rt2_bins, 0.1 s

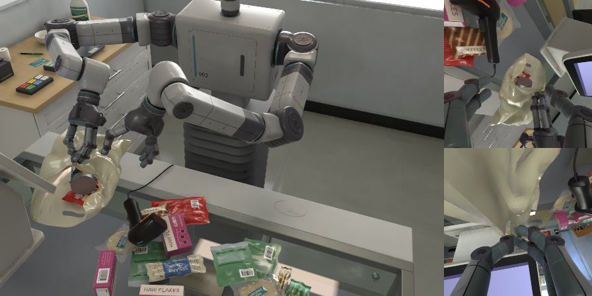R 644 -227 1100, 69 9 -71, 0 99 12, 0, tips 0 -4 146, 12 5 147, -12 4 146. L 645 -65 1156, 23 -45 -86, 53 -68 50, 85, tips 0 51 146, 12 -50 147, -12 -50 147. Camera 1291 410 1785, -75 -25 -61, -34 94 3

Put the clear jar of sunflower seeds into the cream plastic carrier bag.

0 134 130 126 125 129 128 255 128 128 128 128 128 128 128 128 128 128 130 129 128 128 129 84 128 128 128 128 128 128 128 128 128
